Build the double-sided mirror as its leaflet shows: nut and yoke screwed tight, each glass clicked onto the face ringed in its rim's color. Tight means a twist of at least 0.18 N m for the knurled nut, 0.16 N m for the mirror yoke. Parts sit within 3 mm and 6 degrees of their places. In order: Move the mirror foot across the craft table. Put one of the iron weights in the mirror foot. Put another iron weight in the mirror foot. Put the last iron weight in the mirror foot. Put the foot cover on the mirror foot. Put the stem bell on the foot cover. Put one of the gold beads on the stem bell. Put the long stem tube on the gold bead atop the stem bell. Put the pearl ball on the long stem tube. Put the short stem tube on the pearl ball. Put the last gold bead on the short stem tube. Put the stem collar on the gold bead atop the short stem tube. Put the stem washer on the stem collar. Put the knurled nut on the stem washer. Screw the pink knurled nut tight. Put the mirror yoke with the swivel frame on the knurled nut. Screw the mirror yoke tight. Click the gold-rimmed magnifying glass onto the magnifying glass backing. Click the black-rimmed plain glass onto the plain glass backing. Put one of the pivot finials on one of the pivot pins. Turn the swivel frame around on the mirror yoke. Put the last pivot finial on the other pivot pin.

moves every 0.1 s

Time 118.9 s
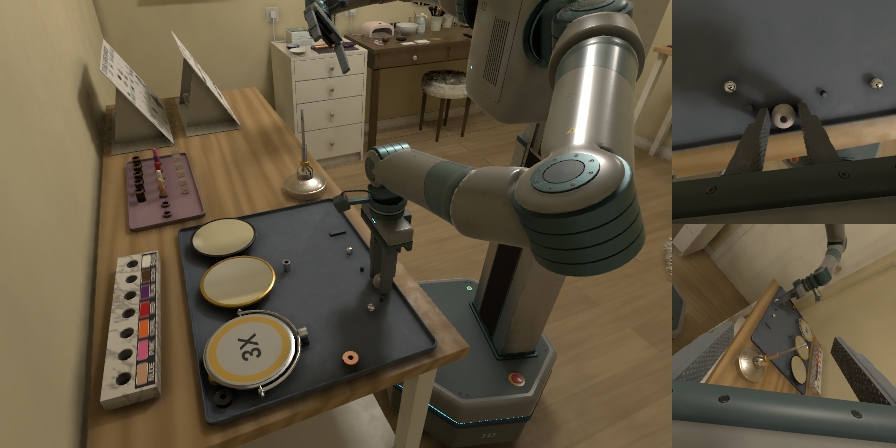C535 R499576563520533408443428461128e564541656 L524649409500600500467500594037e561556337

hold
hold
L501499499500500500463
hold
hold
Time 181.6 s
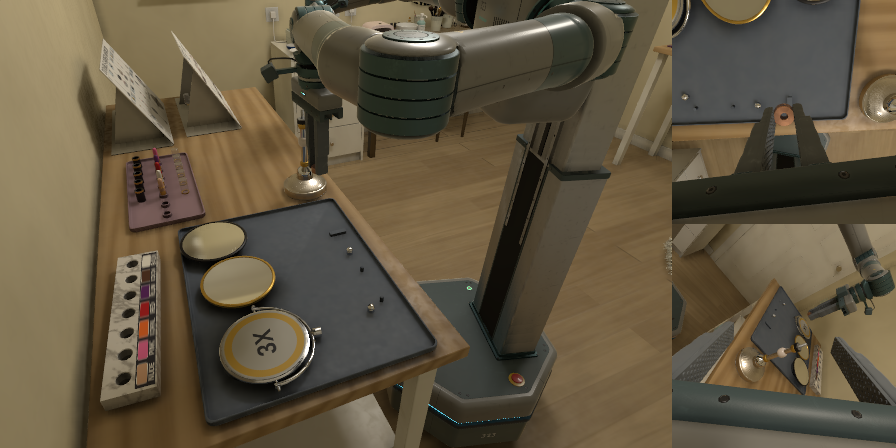C535 R499576563520533408443428461128e564540656 L492603448501600500450500586024e521534366

L490477562501468500500e464484555
L489477561501469500500e468483555
L489477562501470501500
L489477562500472501500
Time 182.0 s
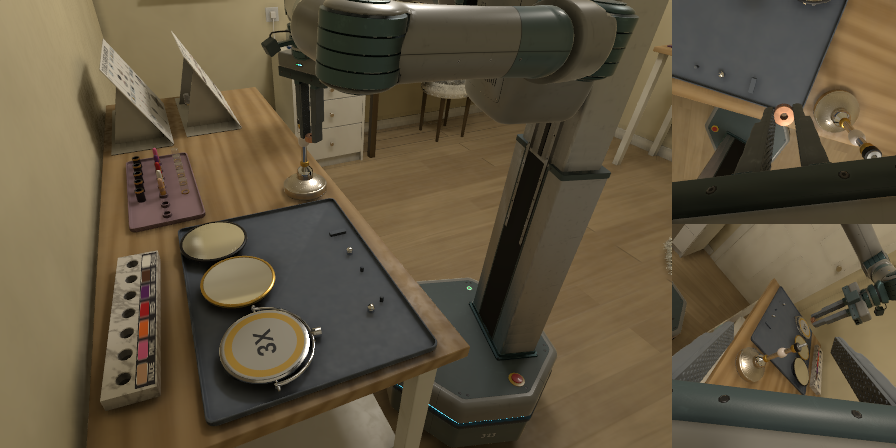C535 R499576563520533408443428461128e564541656 L487595470500600501422500563024e509528384

L489477562500473501500
L490478563500475500500
L490480563501477500500
L491484561501481500500
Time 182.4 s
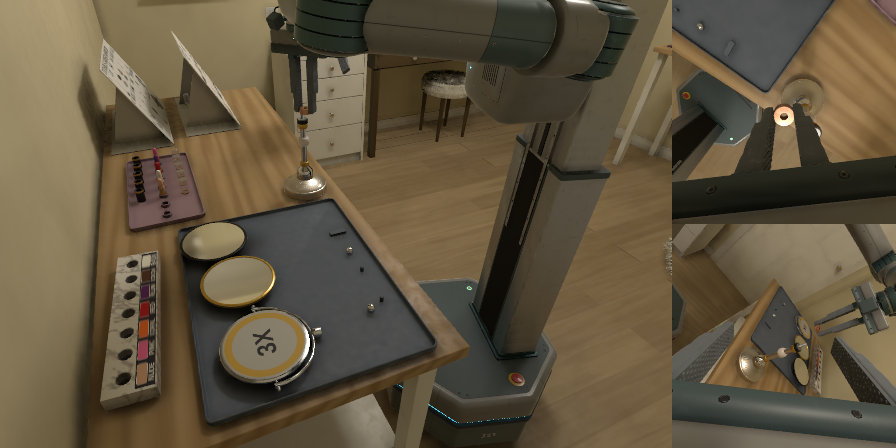C535 R499576563520533408443428461128e564541656 L483588492501600500407501537024e502523405

L492491555501485501500
L494500544501490501500
L496511529
L499514515
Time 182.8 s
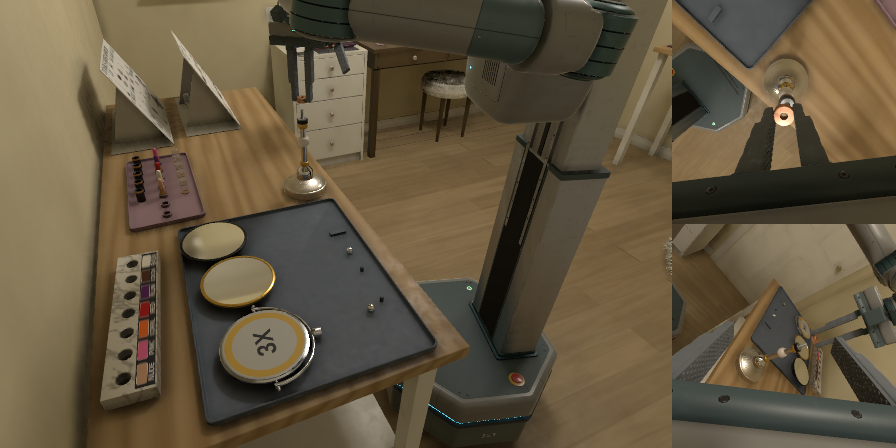C535 R499576563520533408443428461128e564541656 L481589506500600501404500526024e499522421

L500510505
L501504500
hold
hold
hold
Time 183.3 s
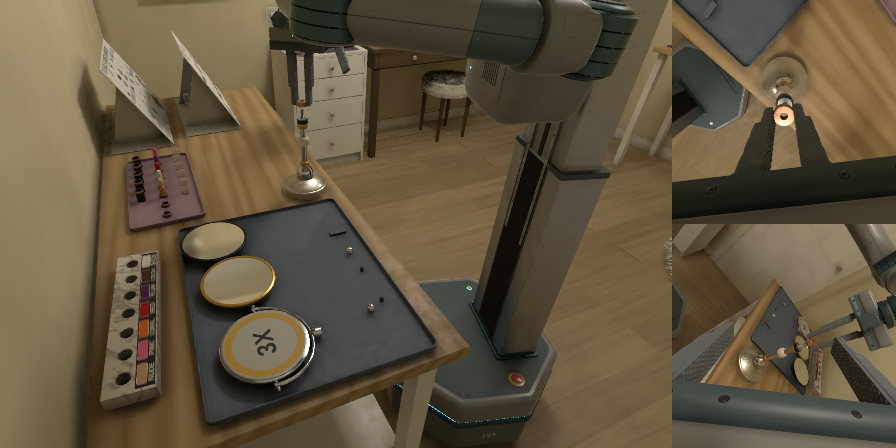C535 R499576563520533408443428461128e564541656 L480591507500600501404500526024e499524423

L501500500
L501502500
L501504500
L501505499
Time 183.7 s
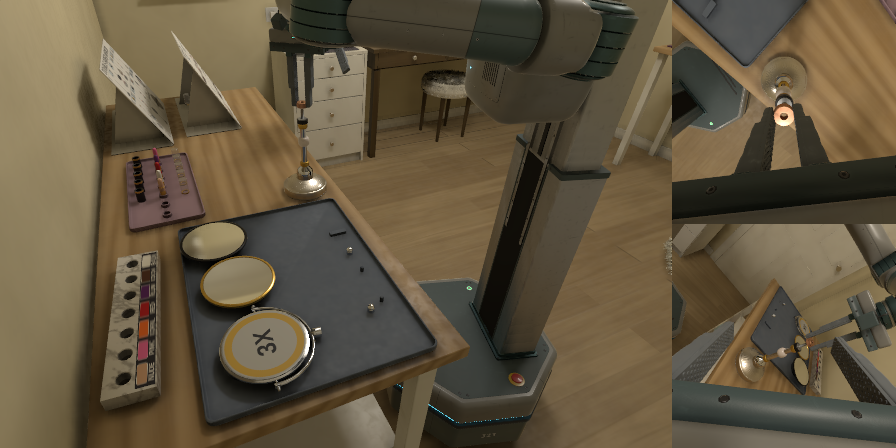C535 R499576563520533408443428461128e564541656 L480592507500600501404500527024e498524423

L501505499
L501505499
L501505499
L501505499
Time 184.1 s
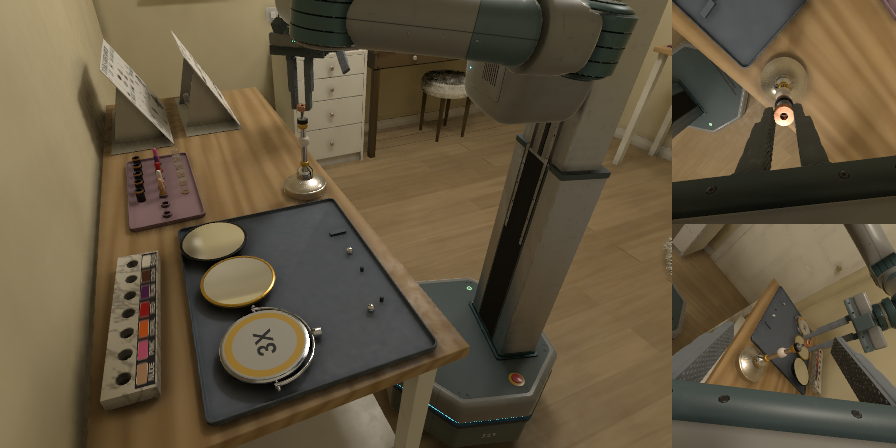C535 R499576563520533408443428461128e564541656 L480594507500600501404500526024e498525423

L501506500
L501505500
L502505500
L502505499
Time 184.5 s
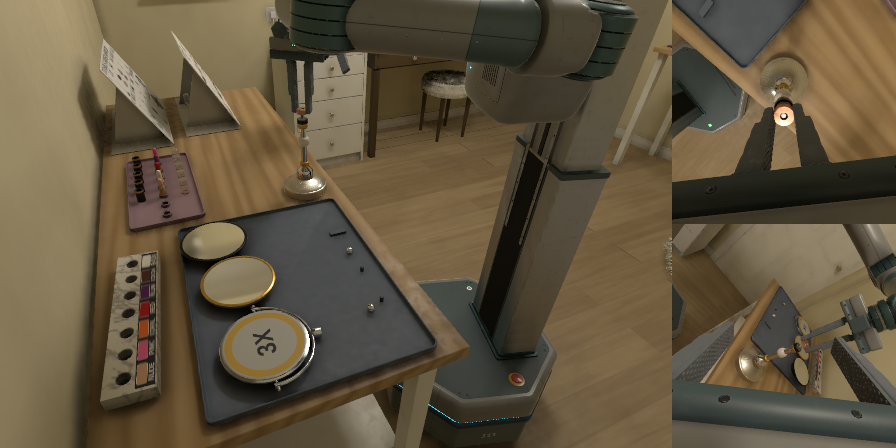C535 R499576563520533408443428461128e564541656 L480596507500600501404500526024e498527423

L502506499
L501506500
L501505500
hold
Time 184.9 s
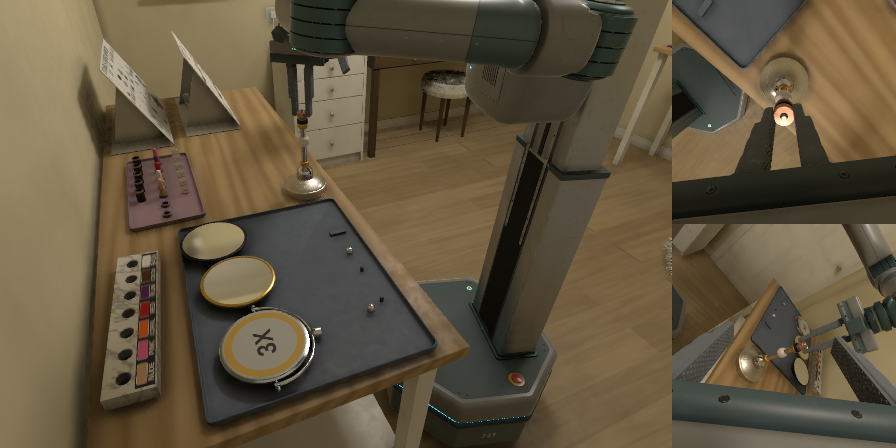C535 R499576563520533408443428461128e564541656 L480598507500600501404500526024e498528423

L501499500
hold
hold
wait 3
L502500500500523500500
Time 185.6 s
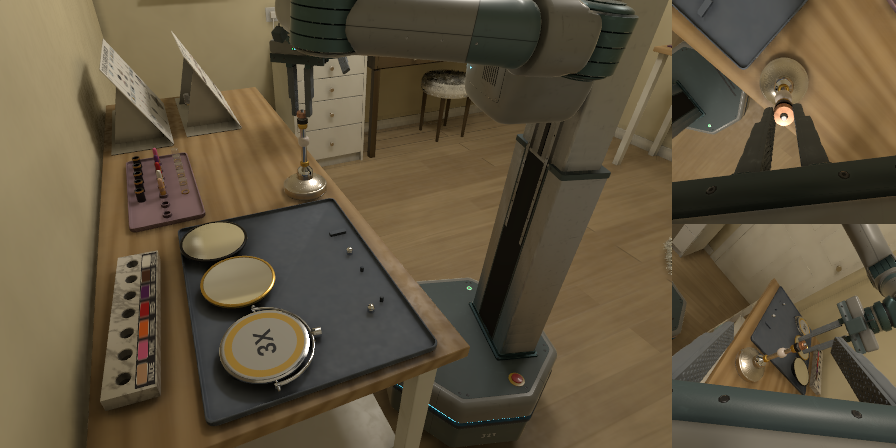C535 R499576563520533408443428461128e564541656 L480598507500600501404500527024e498528423

L502500500500546500500
L502501500500564500500
L502501500500569500500
L502501500500570500500
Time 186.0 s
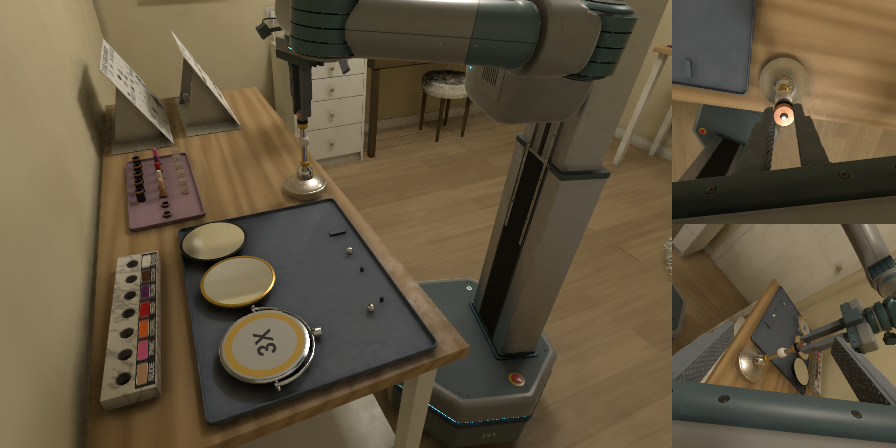C535 R499576563520533408443428461128e564541656 L480598507501600500445500583024e498529423

L502501500500571500500
L502501500500571500500
L502501500500571500500
L502501500500571500500
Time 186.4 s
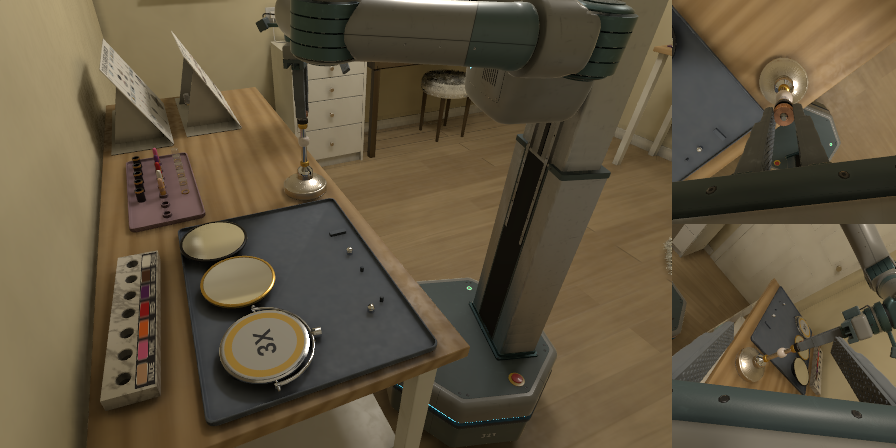C535 R499576563520533408443428461128e564541656 L480598507501600500524500597024e498531424

L502501500500571500500
L502501500500571500500
L502501500500571500500
L502501499500571500500
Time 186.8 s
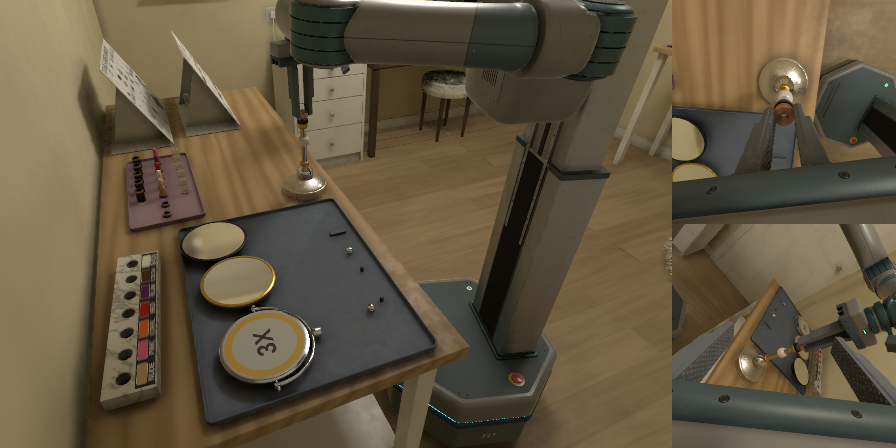C535 R499576563520533408443428461128e564541656 L480598507500600499588500548024e498532424

L502501499500571500500
L502501499500571500500
L502501500500571500500
L502501500500571500500
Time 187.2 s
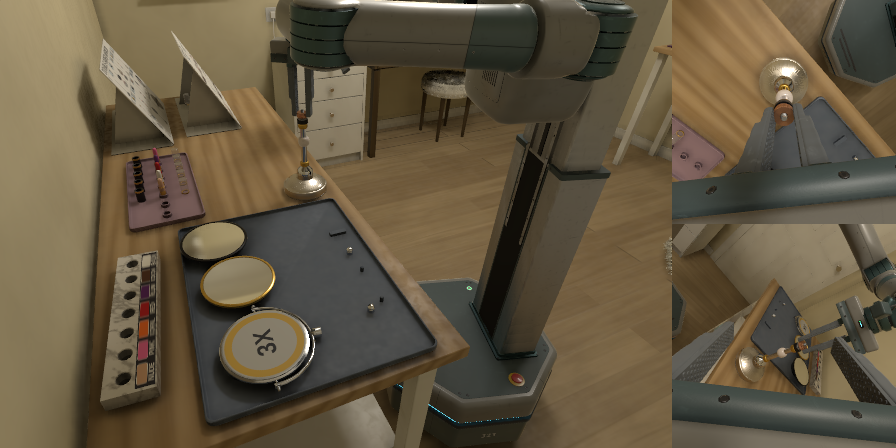C535 R499576563520533408443428461128e564541656 L480598507499600499595500467024e498533424

L502501500500571500500
L502501499500571500500
L501501499500571500500
L502501500500571500500
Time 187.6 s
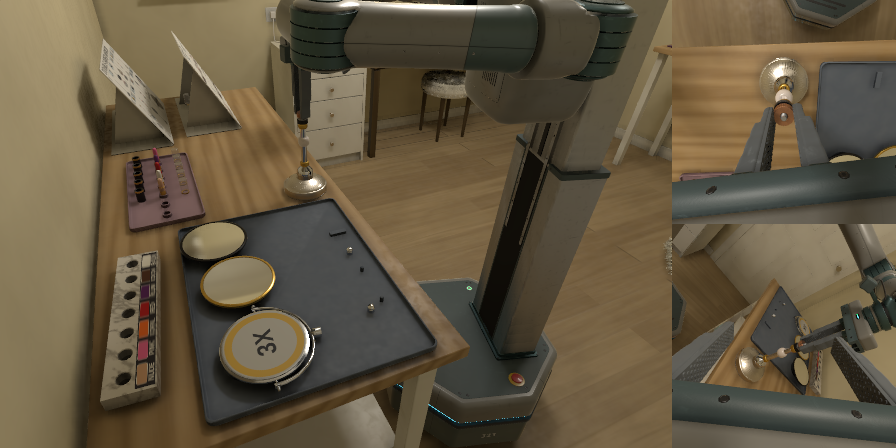C535 R499576563520533408443428461128e564541656 L480598507499600500540500408024e498533424

L502501500500571500500
L502501500500571500500
L502501500500571500500
L502501500500571500500
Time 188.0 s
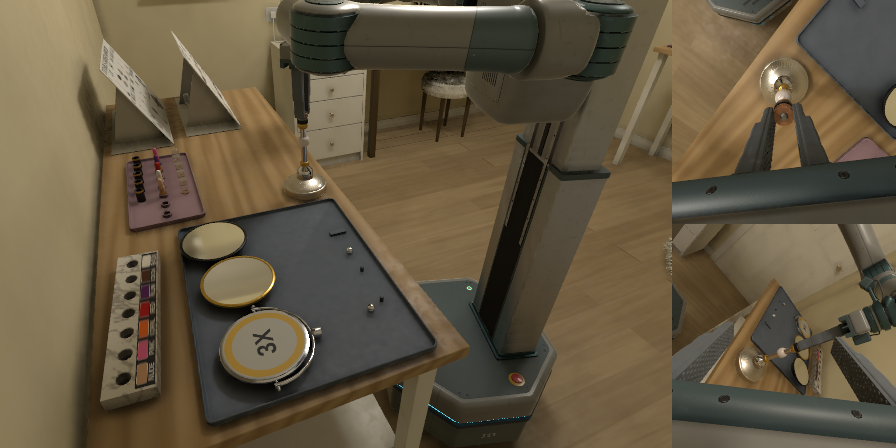C535 R499576563520533408443428461128e564541656 L480598507499600500459500409024e498534423

L502501500500571500500
L502501500500570500500
L502501500500554500500
L502501500500532500500
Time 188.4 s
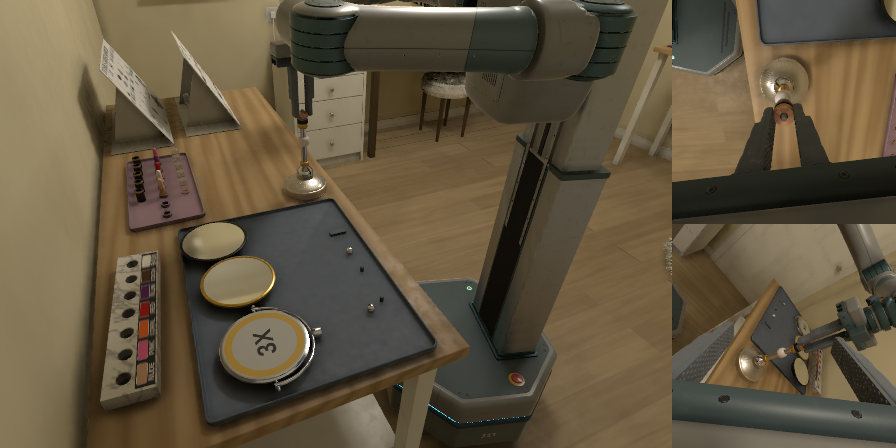C535 R499576563520533408443428461128e564541656 L480598507500600501409500460024e498535423

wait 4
L501499499
hold
hold
hold
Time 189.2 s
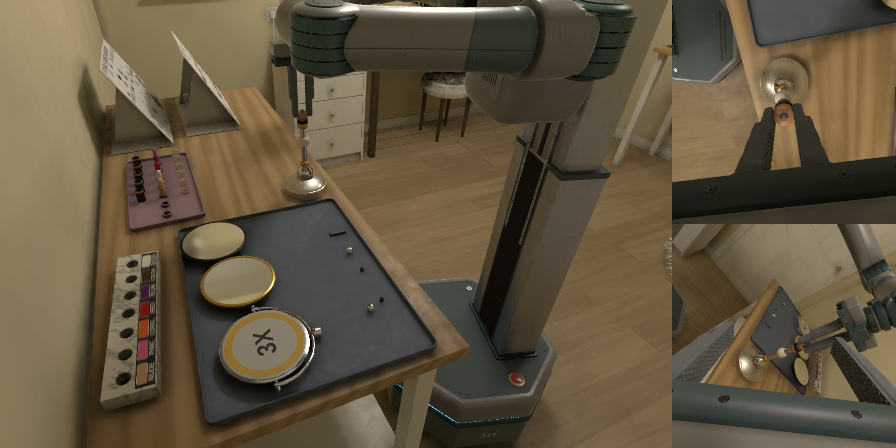C535 R499576563520533408443428461128e564541656 L480598507500600501406500465024e498535423

L501499499500500500515
L501499499500500500512
hold
hold
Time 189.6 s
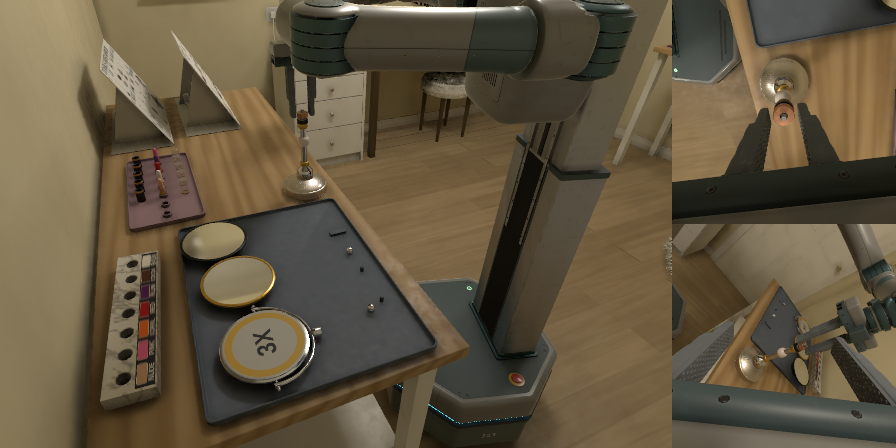C535 R499576563520533408443428461128e564541656 L480598507500600501406500465036e498535423

L501499499500496500500
L501498499500477500500
L501497499500454500500
L502497499500437500500
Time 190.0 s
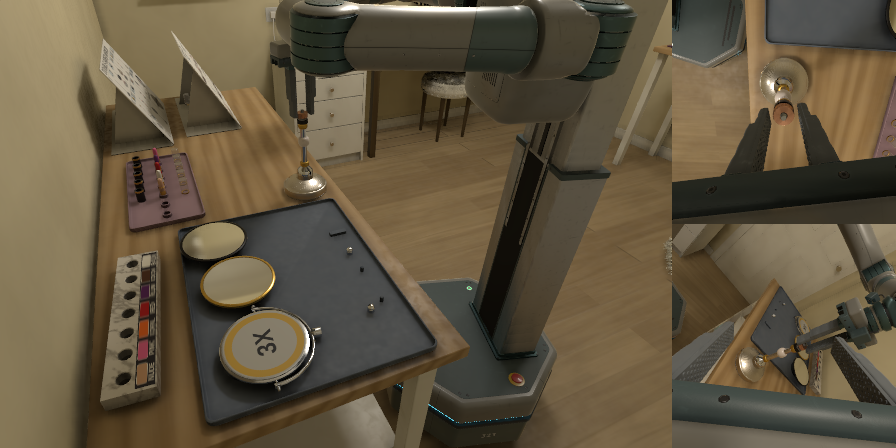C535 R499576563520533408443428461128e564541656 L480598507500600501422500438036e498534423

L502498499500431500500
L502499499500429500500
L501499500500429500500
L501499499500428500500
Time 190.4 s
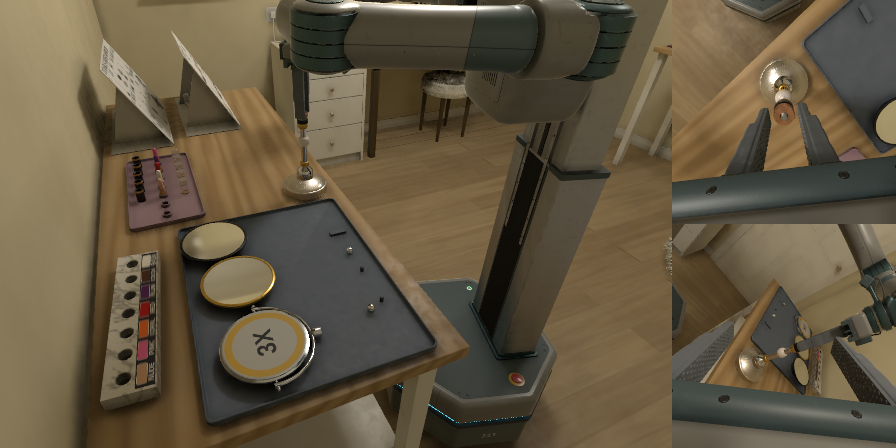C535 R499576563520533408443428461128e564541656 L480598507499600500494500400036e498534423

L501499499501428500500
L501499499501428500500
L501499499501429500500
L501499499501429500500
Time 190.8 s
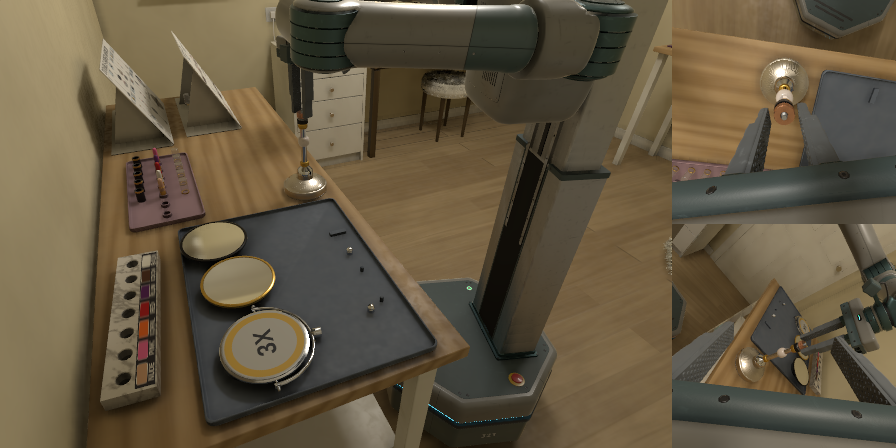C535 R499576563520533408443428461128e564541656 L480598507499600500571500429036e498533423

L502499499500429500500
L502499499500428500500
L502499499500428500500
L501500499501428500500
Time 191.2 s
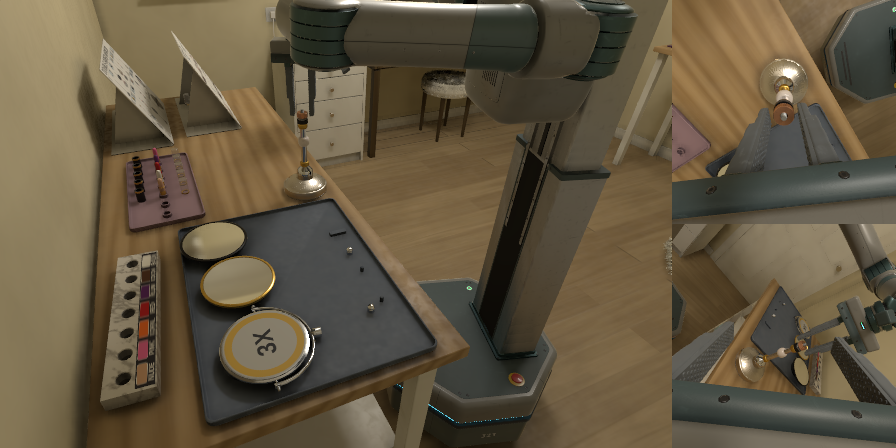C535 R499576563520533408443428461128e564541656 L480598507500600500600500506036e498533424

L501500499501429500500
L501499499501429500500
L501499499500429500500
L501499499500428500500
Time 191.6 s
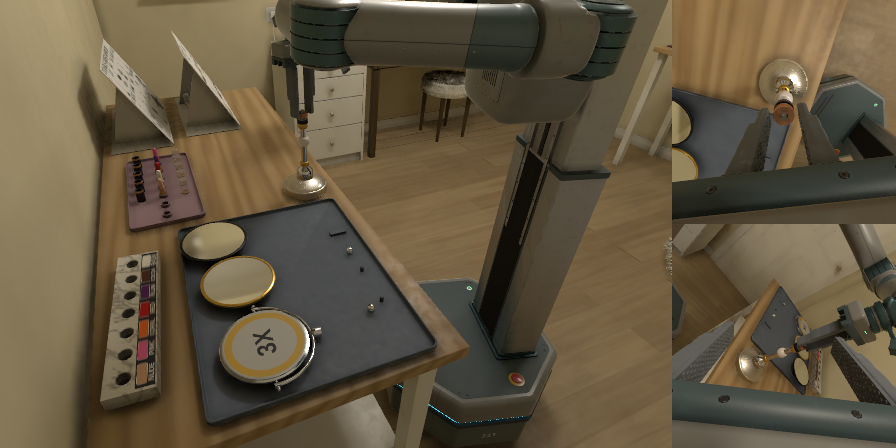C535 R499576563520533408443428461128e564541656 L480598507500600500562500579036e498532423

L501499499500428500500
L501499499500428500500e500494503
L501499499500429501500
L502499499500429501500
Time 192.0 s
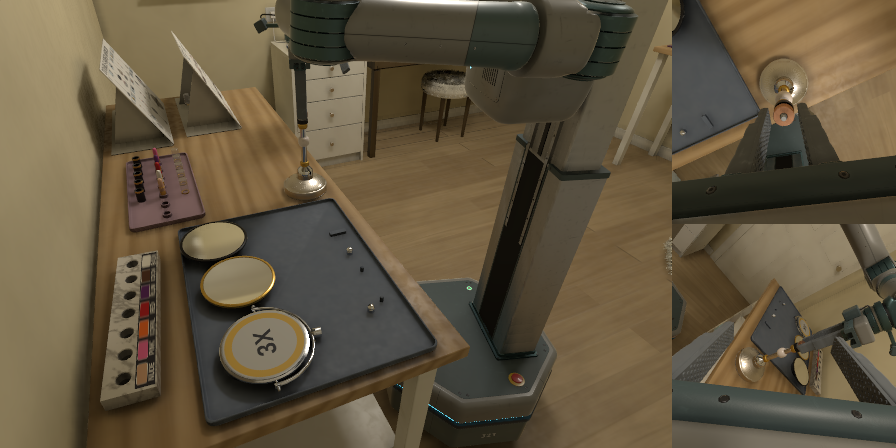C535 R499576563520533408443428461128e564541656 L480598507500600500482500598036e498530423

L502499499500429500500
L502499499501428500500
L501499499501428500500
L501499499500429500500
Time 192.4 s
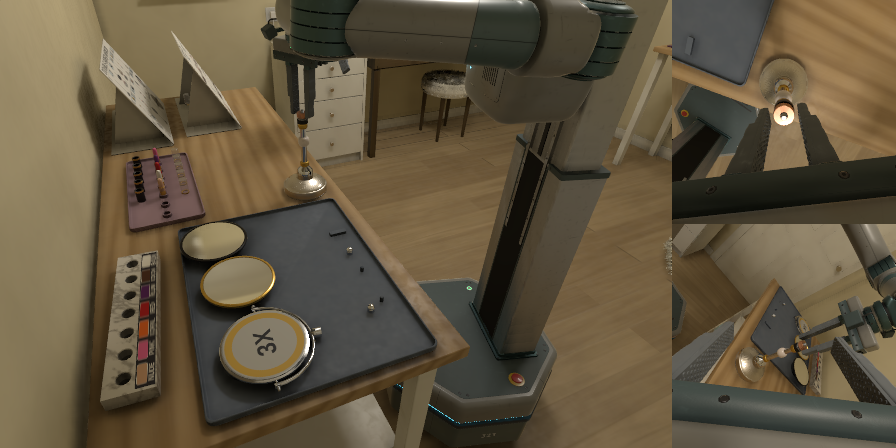C535 R499576563520533408443428461128e564541656 L480598507500600500414499552036e498529423

L501499499500445500500
L501498499500468500464
hold
hold
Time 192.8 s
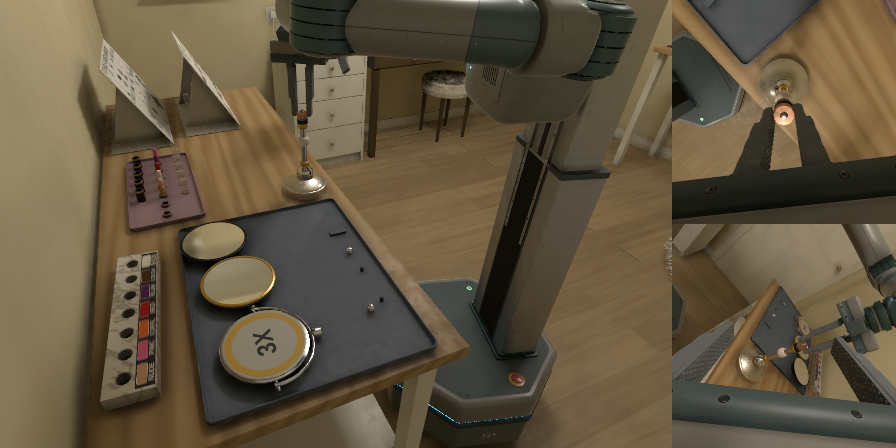C535 R499576563520533408443428461128e564541656 L480598507500600500401500516026e498528423

hold
L501499499500501500500
L501499499500517500500
L501499499500540500500
L501499499500559500500
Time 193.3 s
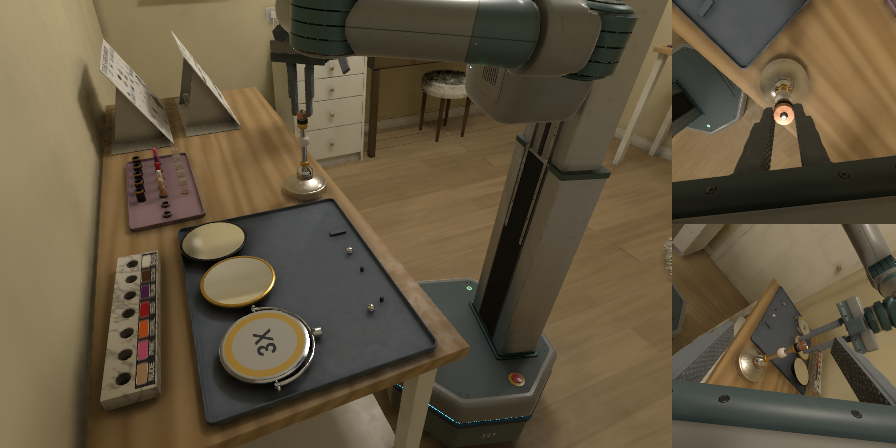C535 R499576563520533408443428461128e564541656 L480598507500600500405500533026e498528423

L501499499500568500500
L501499499500571500500
L501499499500572500500
L501499499500572500500
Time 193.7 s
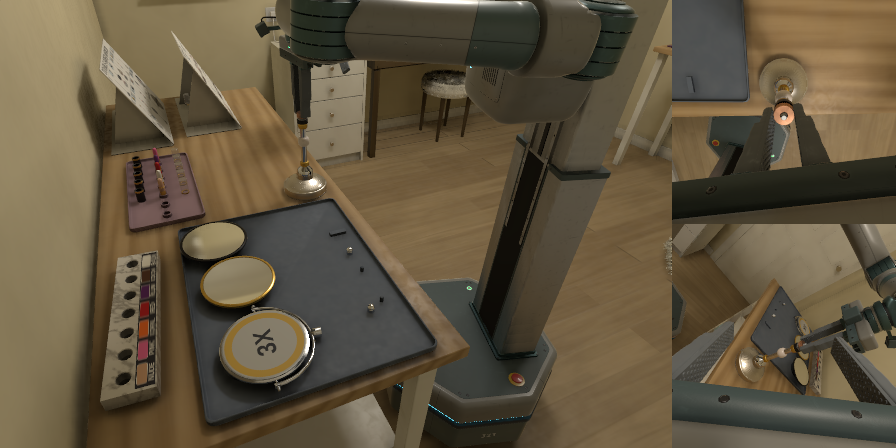C535 R499576563520533408443428461128e564541656 L480598507500600500459500591026e498530423

L501499499500572500500
L501499499500572501500
L501499499500572501500
L501499499500572501500
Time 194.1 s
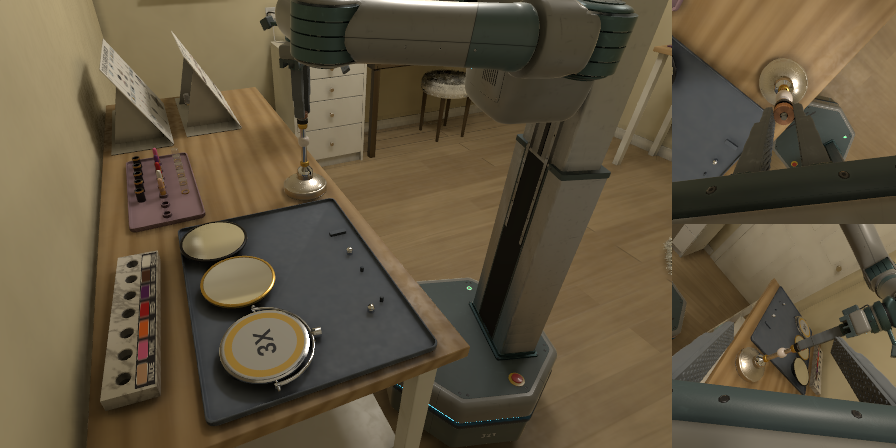C535 R499576563520533408443428461128e564541656 L480598507500600500542500591026e498532423

L501499499499572500500
L501499500499572500500
L501499500500572501500
L501499500500572501500
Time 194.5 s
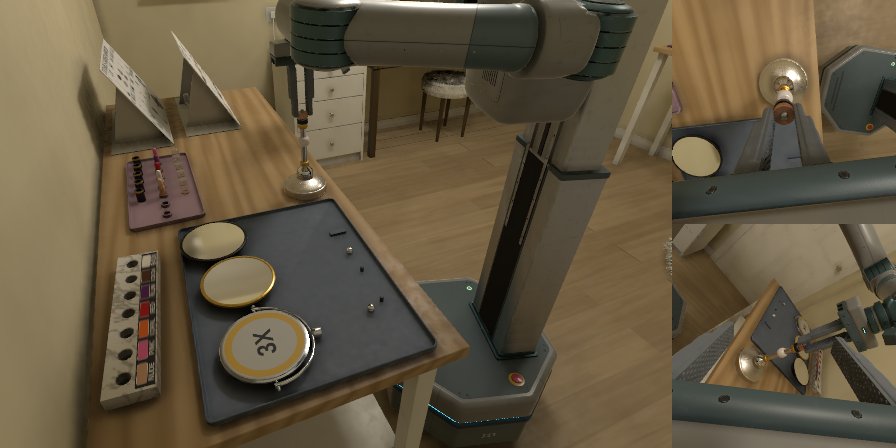C535 R499576563520533408443428461128e564541656 L480598507500600500596500529026e498532423

L501499499500572501500
L502499499500572500500
L502499499500572500500
L502499499500572500500
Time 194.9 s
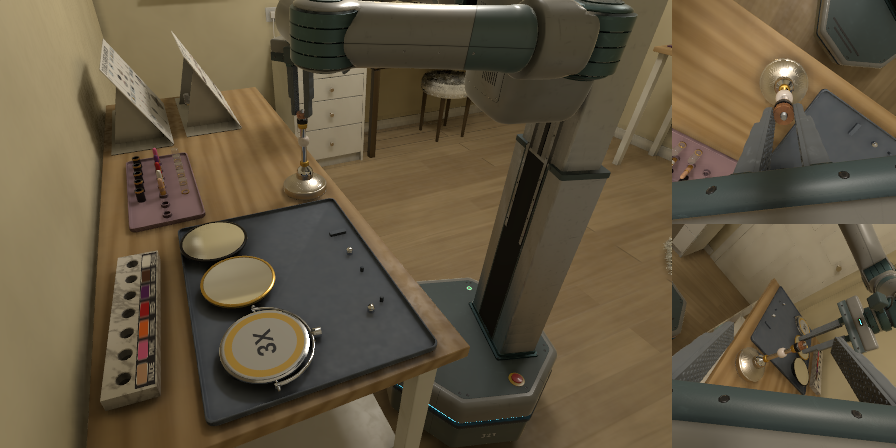C535 R499576563520533408443428461128e564541656 L480598507500600500585500447026e498533423

L502499499500572500500
L502499499500572500500
L502499499500572500500
L502499499500571500500
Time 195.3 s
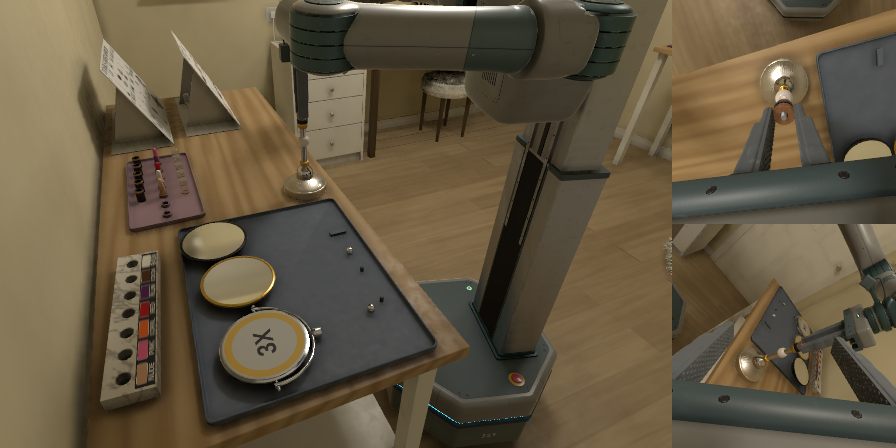C535 R499576563520533408443428461128e564541656 L480598507500600500516500401025e498534423

L502499499500571500500
L502499499500572500500
L502499499500572500500
L502499499500572500500
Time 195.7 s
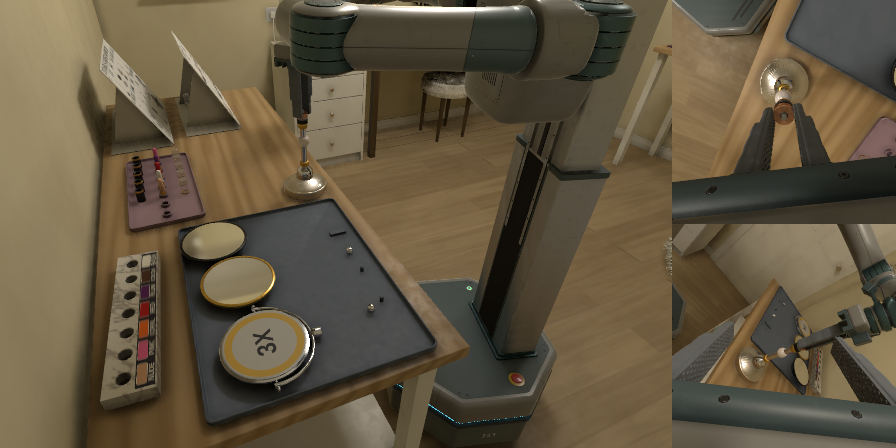C535 R499576563520533408443428461128e564541656 L480598507500600500437500422025e498535424

L502499499500561500500
L502499499500539500500
hold
hold
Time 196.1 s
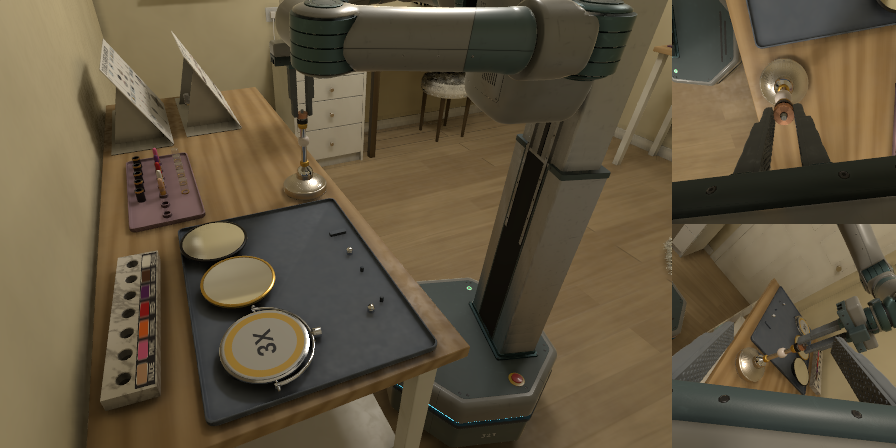C535 R499576563520533408443428461128e564541656 L480598507500600500406500467025e498535424

L502499498500501500500
hold
L502499498500500500515
L502499498500500500511
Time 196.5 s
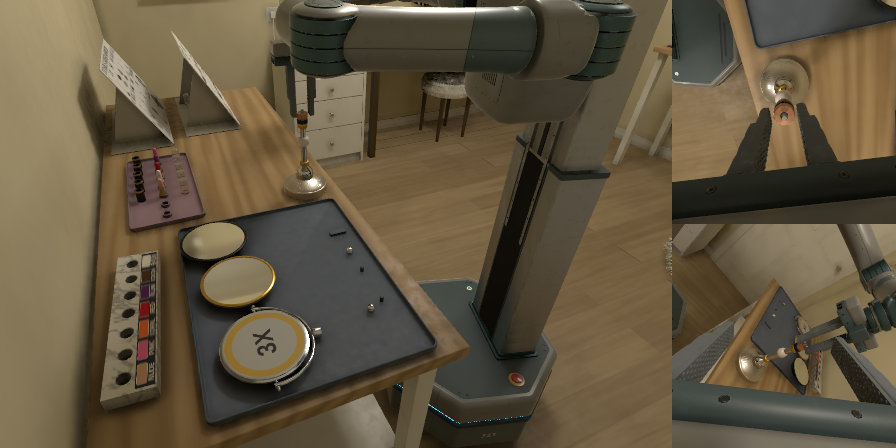C535 R499576563520533408443428461128e564541656 L480598507500600500405500468040e498535423

hold
L501499499
L500499500500497500500
L500499500500478500500
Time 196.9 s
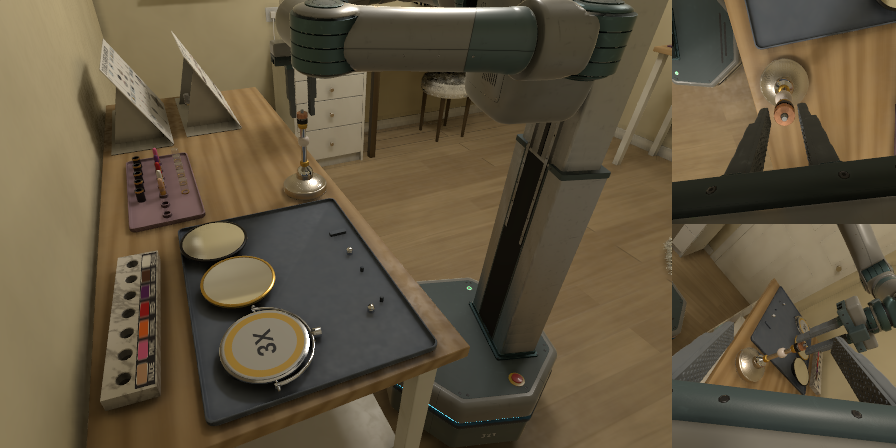C535 R499576563520533408443428461128e564541656 L480598507500600500406500466036e498535423

L501499499500456500500
L501499499500438500500
L501499499500431500500
L501499499500428500500
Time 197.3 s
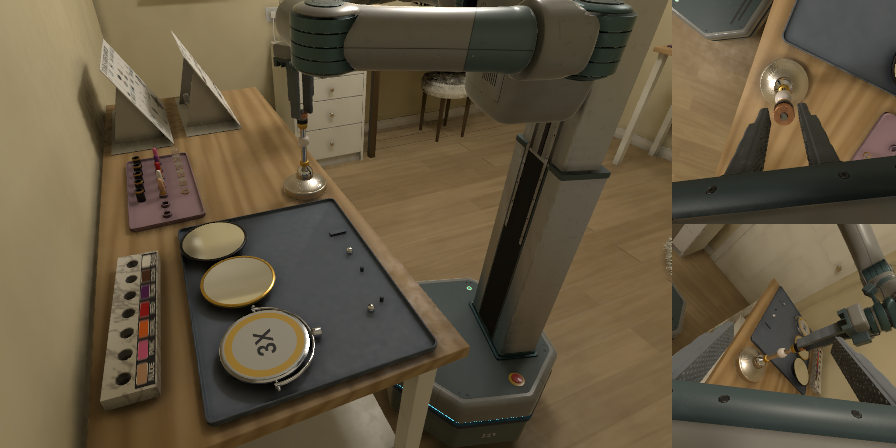C535 R499576563520533408443428461128e564541656 L480598507500600500450500413036e498535424

L501499499500428501500
L501499499501428501500
L501498499501428501500
L502498499501428500500
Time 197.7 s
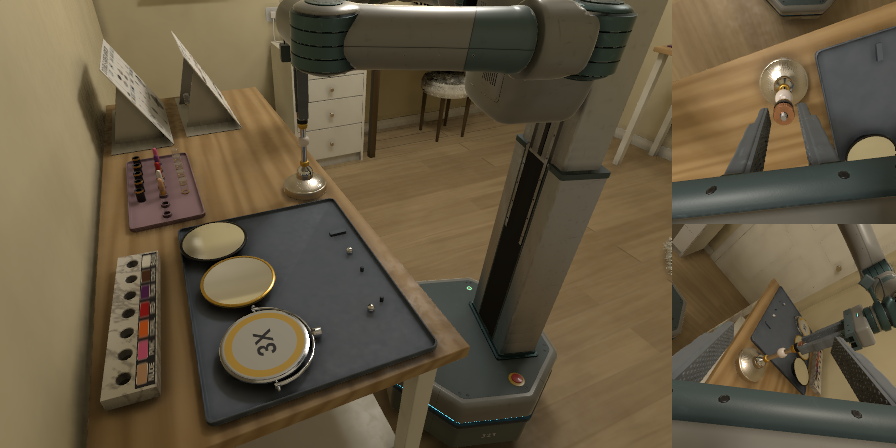C535 R499576563520533408443428461128e564541656 L480598507499600500533500405036e498534423

L502499499501428500500e500497501
L502499499501428500500
L501499499500428500500
L501499499500429500500
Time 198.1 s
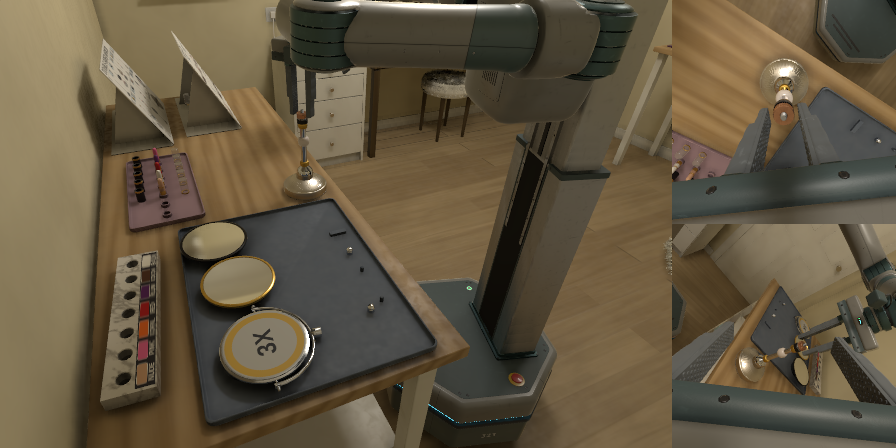C535 R499576563520533408443428461128e564540656 L480598507499600500593500462036e498533423

L501499499500429500500
L501500499501428500500
L501499499501428500500
L502499499501428500500
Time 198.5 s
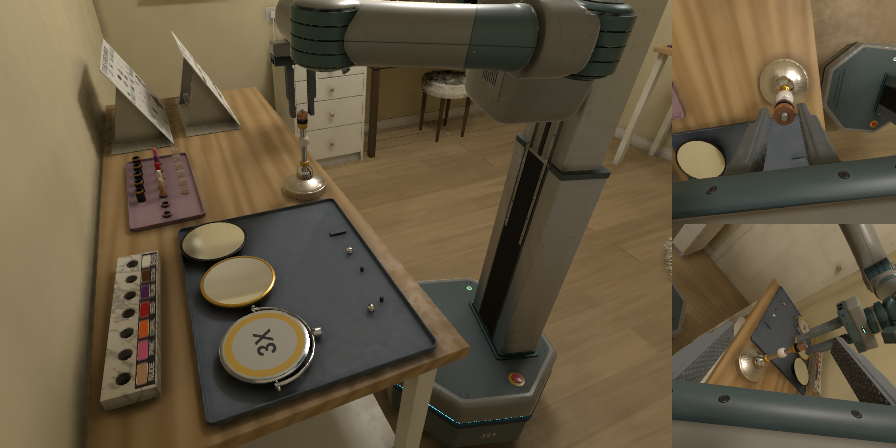C535 R499576563520533408443428461128e564540656 L480598507500600500590500544036e498533423

L502499499500428500500
L502499499500428500500
L501499499500428500500
L501499499500428500500
